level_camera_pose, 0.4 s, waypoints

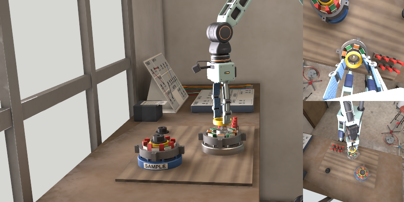R 219 365 1465, 0 100 0, -28 0 96, 60. Base. Camera 495, -1 20 98, 100 6 0
R555591616500600500472500596060 B500500500

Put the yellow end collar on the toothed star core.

R555593616500600500472500596050
